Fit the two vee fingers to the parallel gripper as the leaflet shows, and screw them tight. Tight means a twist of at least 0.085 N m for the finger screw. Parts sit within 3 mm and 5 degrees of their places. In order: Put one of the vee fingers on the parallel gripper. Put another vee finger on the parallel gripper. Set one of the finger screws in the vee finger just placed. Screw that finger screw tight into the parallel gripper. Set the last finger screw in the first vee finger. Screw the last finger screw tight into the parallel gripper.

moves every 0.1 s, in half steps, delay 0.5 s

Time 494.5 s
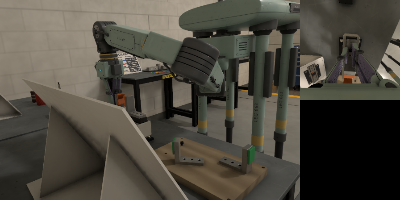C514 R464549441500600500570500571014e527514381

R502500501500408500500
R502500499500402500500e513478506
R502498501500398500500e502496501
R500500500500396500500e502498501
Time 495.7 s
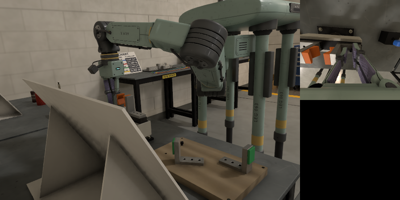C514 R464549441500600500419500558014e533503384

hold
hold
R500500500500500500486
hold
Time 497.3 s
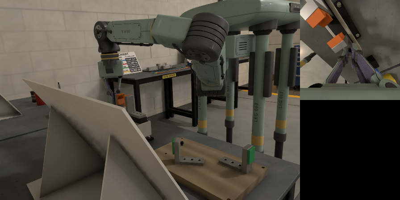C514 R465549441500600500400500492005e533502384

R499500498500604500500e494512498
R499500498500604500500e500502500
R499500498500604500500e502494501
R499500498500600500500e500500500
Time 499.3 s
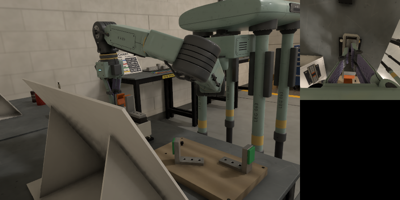C514 R464549441500600501570499571009e528512382

R501500498500420500500
R502500501500412500500
R502500501500404500500e511482505
R502500501500398500500e506492502
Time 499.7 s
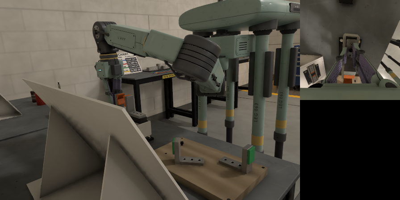C514 R464549441500600500569500572014e528512382

R502500499500398500500e504496501
R502500499500394500500e499506498
R502500501500394500500e499504498
R499500502500398500500e498500499
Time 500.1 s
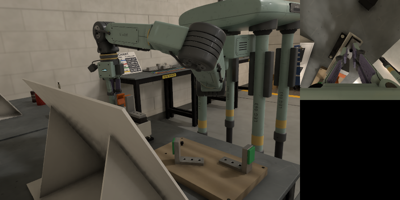C514 R464549441500600500521500598014e532504383

R501500502500402500500e499498502
R501500502500406500500e500500500
R500500500500414500500e500498500
R499500502500426500500e496506499
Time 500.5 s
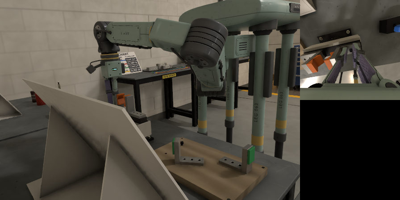C514 R464549441500600500446500584014e533504383

R499500502500456500500
R500500500502486501500
hold
R500500500500500500486
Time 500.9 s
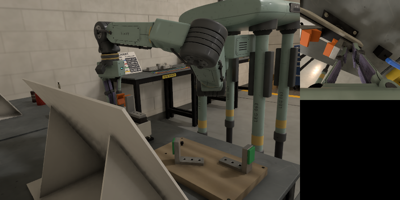C514 R465549441500600500403500525014e533504384

hold
hold
hold
hold
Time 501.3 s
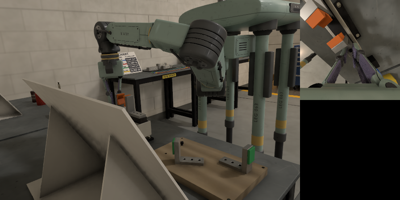C514 R465549441500600500400500491014e533504383

hold
hold
hold
R501500498500532500500
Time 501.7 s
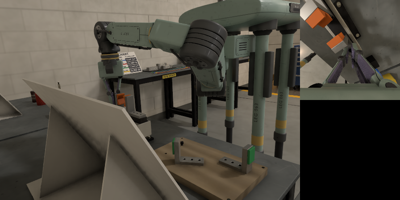C514 R464549441500600500400500490007e533504383

R501500498500564500500
R501500498500580500500e476542489
R501500498498590499500
R499500498498594499500e492512500
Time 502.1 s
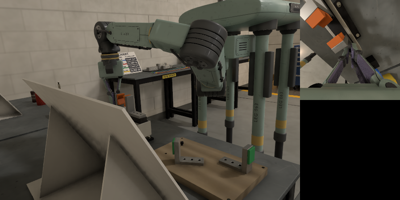C514 R465549441500600500400500491005e533504383

R499500498500602500500e498504501
R499500498500606500500e500502500
R499498498500604500500e500496500
R499498498500604500500e498498501
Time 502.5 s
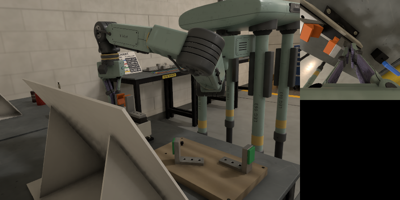C514 R464549441500600501407499538005e528512381

R498498499500602500500e501492502
R498498499500598500500e498498501
R498498499499592502500e501494502
R498500499499584502500
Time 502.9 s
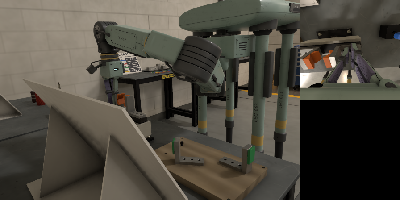C514 R464549441500600500451500587004e528513381

R498500499499574502500e498502501
R498500499500546500500
hold
hold
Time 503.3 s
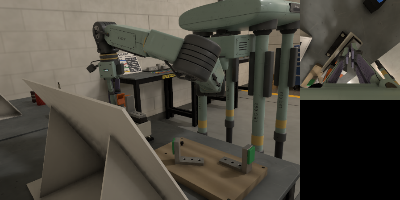C514 R464549441501600501533499594004e528512382

hold
R501500498500498500514
R501500498500498500508
R500500500
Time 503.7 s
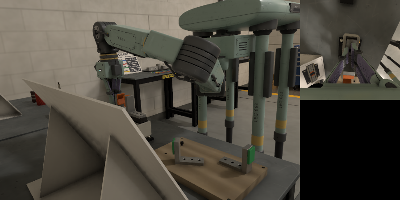C514 R464549441500600500570499572004e528513382

hold
R500500500500484500500
R500500500500454500500
R502500501500426500500
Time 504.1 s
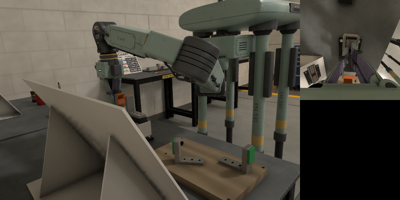C514 R464549441500600501570499571006e528513382

R502500501498414499500
R502500499498406499500e520464510
R502498499500402500500e513482504
R502500501502398501500e502500499
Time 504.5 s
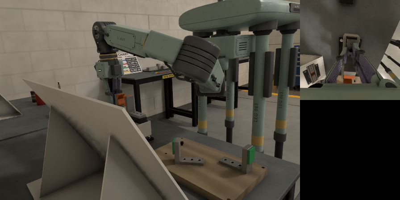C514 R464549441500600501567499574014e528512382

R502500501500396500500e502498499
R502500501500394500500e500500500
R502500501500396500500e502500501
R500500500500400500500e500500500
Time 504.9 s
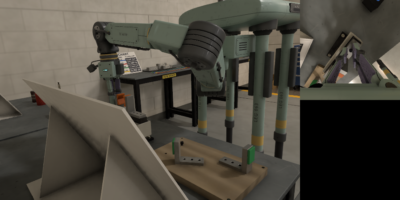C514 R464549441500600500512500599014e532504384

R499500502500404500500e494508498
R499500502500410500500e499498502
R501500502500416500500e501494502
R502498501500440500500e496506499
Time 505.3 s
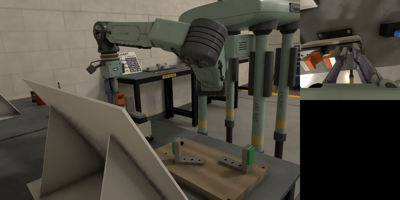C514 R464549441500600500438500579014e533503384

R500500500500474500500
hold
hold
R500500500500500500486
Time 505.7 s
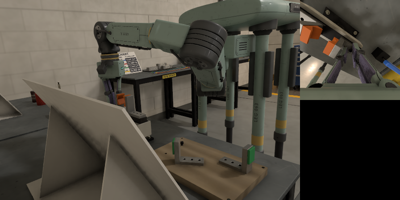C514 R464549441500600500400500510014e533503384

hold
R500500500
hold
hold
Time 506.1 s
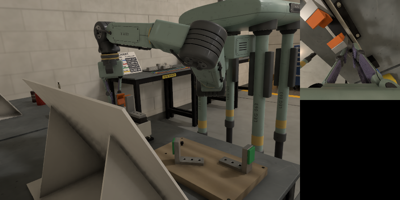C514 R465549441500600500400500491014e532504383

hold
hold
hold
R501500498500532500500
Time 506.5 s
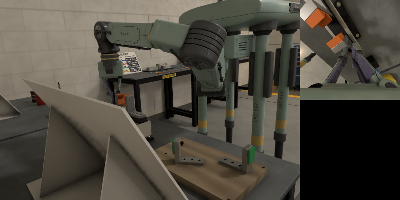C514 R464549441500600500400500490008e532504383

R501500498500564500500e482536491
R501500498500582500500
R501500498500590500500
R499500498500598500500e491516495
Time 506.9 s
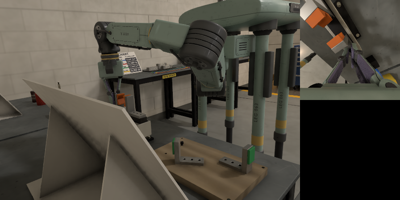C514 R465549441500600500400500491005e532504383

R499500498500602500500e502494501
R499500498500604500500e502498501
R499500498500604500500e501496502
R499500498500604500500e496504501
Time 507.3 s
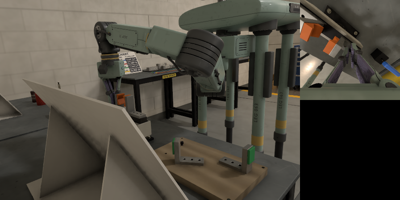C514 R465549441500600500407500537004e528512381

R499500498500602500500e498500499
R498500499500598500500e496504501
R498500499499594502500e501494502
R498500499499588502500
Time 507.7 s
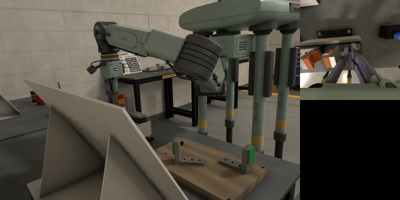C514 R464549441500600501460500591004e528512381

R498500499499574502500e496502499
R498500499500542500500
R498500499500514500500
hold
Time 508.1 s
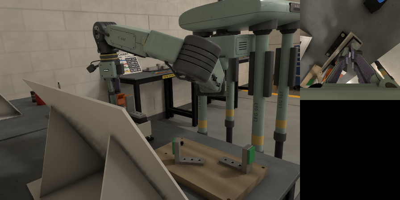C514 R464549441500600501524499597004e528513381

hold
R498500499500498500514
R498500499500498500508
R500500500
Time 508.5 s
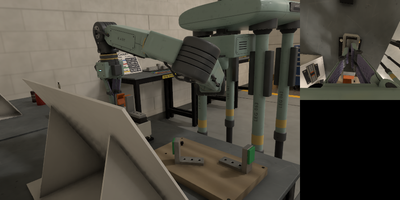C514 R464549441500600500570500572004e527513381

hold
R500500500500494500500
R500500500500468500500
R501500498500440500500
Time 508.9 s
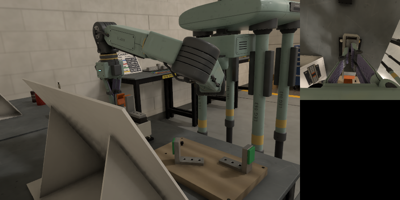C514 R464549441500600501571499571006e527513381

R502500499500420500500
R502500501500410500500
R502500501500404500500e514476508
R502498501500400500500e507490504
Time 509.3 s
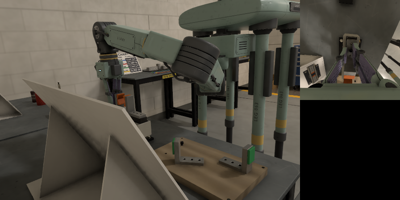C514 R464549441500600501567499574014e528512382

R502500499500398500500e504498501
R502500499500394500500e500502500
R502500501500396500500e502498501
R501500502500398500500e498502499
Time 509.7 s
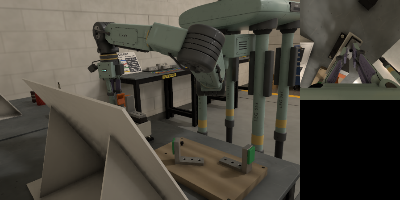C514 R464549441500600500521500598014e532505383

R501500502500402500500e501494502
R499500502500408500500e498500501
R500500500500416500500e499496502
R500500500500426500500e494508498
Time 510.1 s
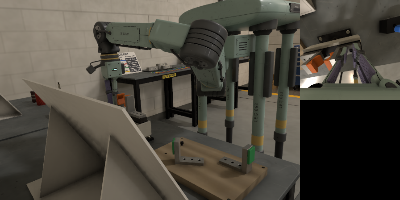C514 R464549441500600500438500578014e533504383

R500500500500456500500
Re494510498
R499500502500498500500
R499500502500500500486
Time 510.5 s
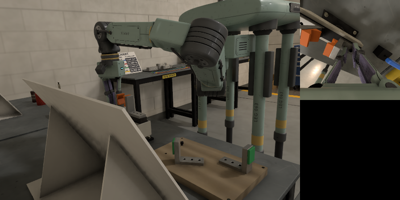C514 R465549441500600500403500525014e533504384

hold
hold
hold
hold
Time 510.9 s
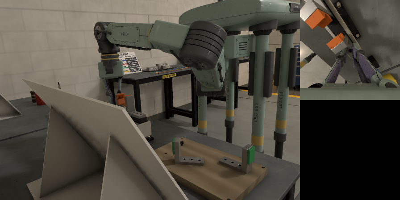C514 R465549441500600500400500491014e532505383

hold
hold
hold
R501500498500532500500
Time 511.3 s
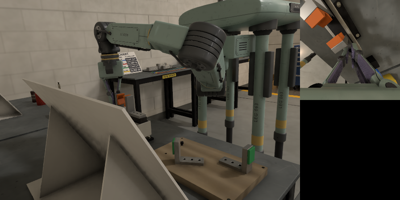C514 R464549441500600500400500491007e532505383

R501500498500564500500
R501500498500580500500
R501500498500588500500e487524494
R501500498500596500500e490516497
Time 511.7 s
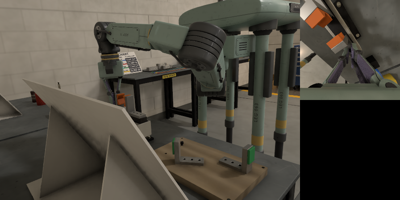C514 R465549441500600500400500491005e532505383

R501500498500602500500e496506501
R499500498500604500500e496506501
R499500498500606500500e499496502
R498500499500606500500e499496502
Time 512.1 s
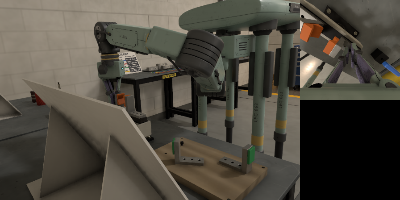C514 R465549441500600500404500530005e529510382

R498500499500602500500e499494502
R498498499499598502500e499498502
R498498499499592502500e499496502
R498498499500586500500
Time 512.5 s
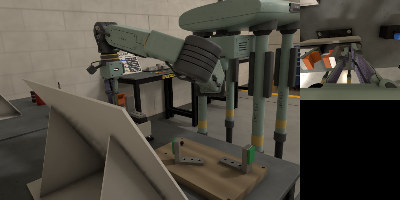C514 R464549441500600501459499591004e528512381

R498498499500576500500e501492502
R500498500500542500500
R500498500499514502500
hold
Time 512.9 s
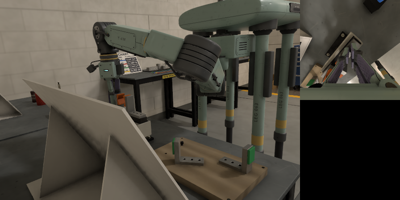C514 R464549441500600501533499595004e528512382

hold
R500498500500500500514
R500498500500500500508
R500500500
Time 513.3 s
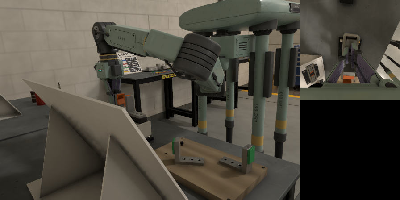C514 R464550441500600501570499571004e528512382

hold
R500500500500494500500
R501500498500468500500
R501500498500438500500
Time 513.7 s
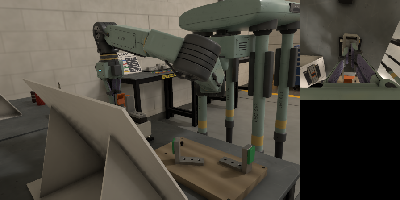C514 R464549441500600501570500571007e528512382

R502500501500420500500
R502500499500412500500e517470507
R502500499500404500500e509482505
R502502501500398500500e500500500
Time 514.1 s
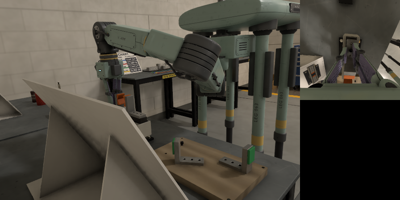C514 R464549441500600501569500572014e528511382

R502500501500396500500e502500501
R502500501500394500500e502498501
R502500501500394500500e500500500
R501500502500398500500e501496502
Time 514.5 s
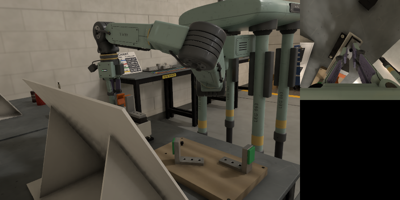C514 R464549441500600500521500598014e532505383

R499500502500402500500e498500499
R500500500500404500500e501496502
R502500501501414498500e498504499
R502500501501428498500e498502499
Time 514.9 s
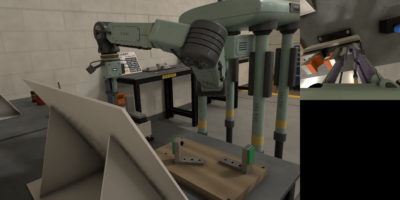C514 R464549441500600500446500584014e533504383

R499500502500456500500
hold
R500500500500498500500
R498500499500500500486
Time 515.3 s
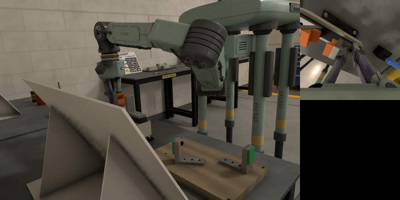C514 R465550441500600500402500518014e533504384

hold
R500500500
hold
hold
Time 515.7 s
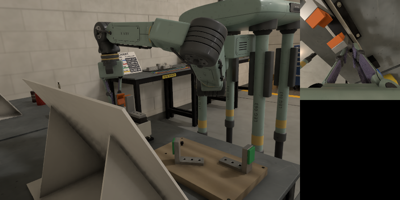C514 R465549441500600500400500491014e533503384

hold
hold
hold
R501500498500532500500
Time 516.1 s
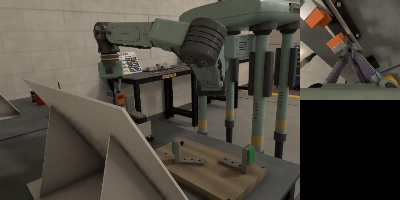C514 R464550441500600500400500491006e533503384

R501500498500564500500
R501500498500582500500e479544488
R501500498500590500500
R499500498500594500500e490520497
